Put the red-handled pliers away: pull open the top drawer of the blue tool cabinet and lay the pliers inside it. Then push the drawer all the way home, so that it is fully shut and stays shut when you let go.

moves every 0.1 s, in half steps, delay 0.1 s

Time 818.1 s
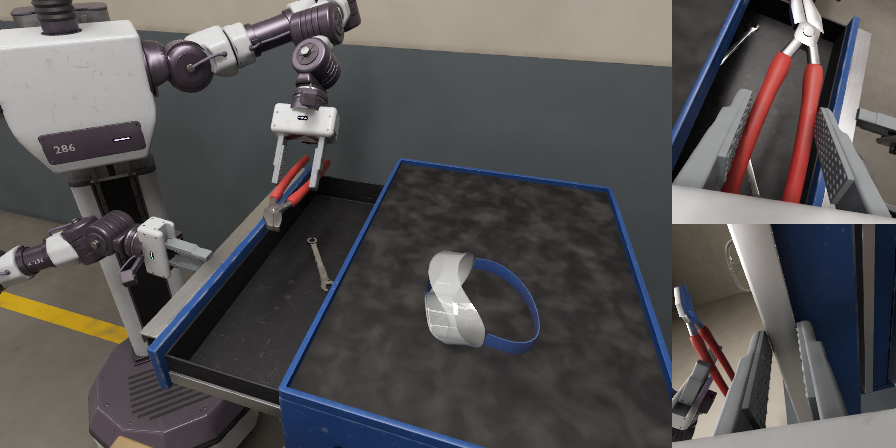C534 R446630409594509467492600503024e320646421 L482594414484571431403500522055e500538525

L498496503
hold
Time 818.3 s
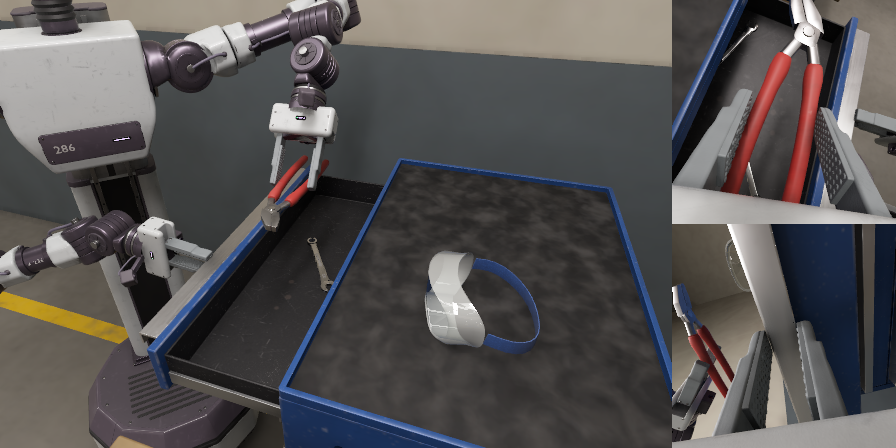C534 R446630409594508467492600503024e320646421 L482594414484571431403500523055e500538525

L493508495
L488528482498502499500
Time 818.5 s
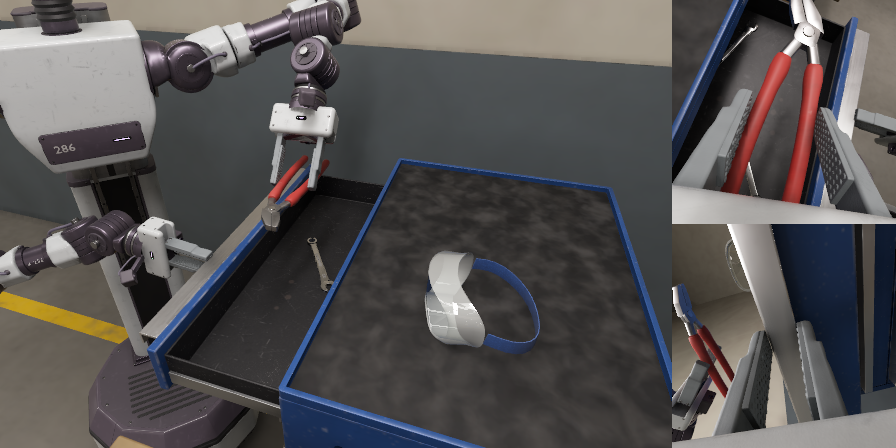C534 R446630409594508467492600503024e320646421 L482594414484571431403500523055e500538525

L480552469
L477568459500504500500
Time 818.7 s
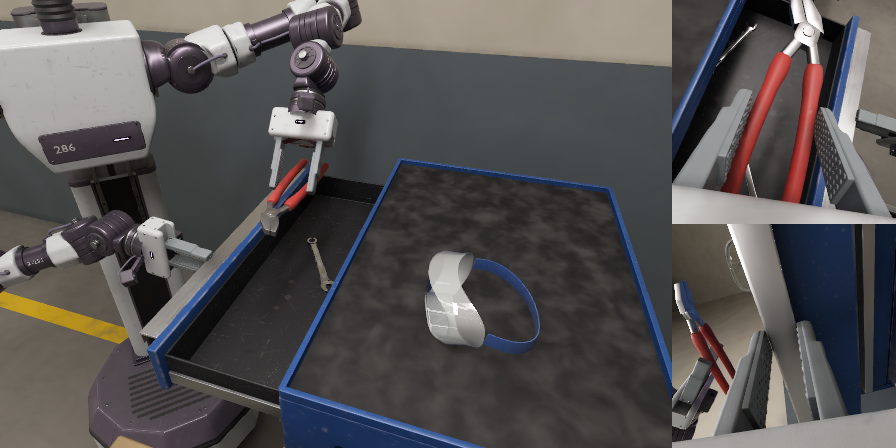C534 R446630409594508467492600503024e320646421 L481598412484571431403500523055e502537521

L475574453
L474578450500504500500
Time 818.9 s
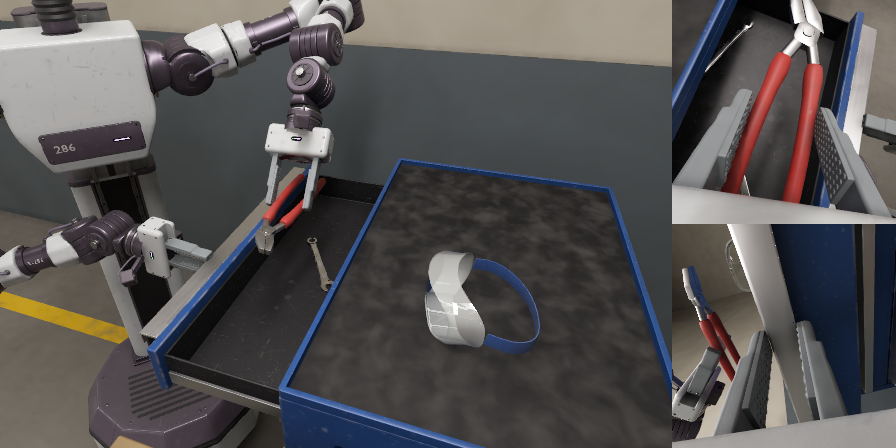C534 R446630409594508467492600503024e320646421 L479605407483571432403500525055e503534512

L474580450
L475580453497504500500
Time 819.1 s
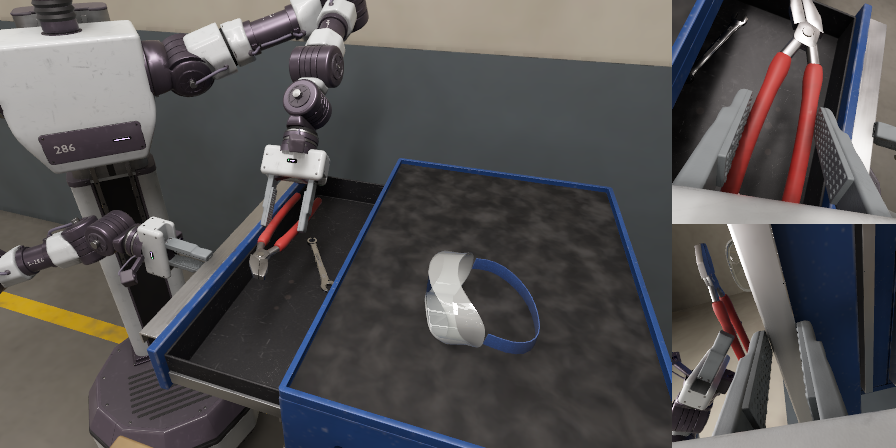C534 R446630409594508467492600503024e320646421 L477613402482571432403500526055e505533502

L475578458
L478576465
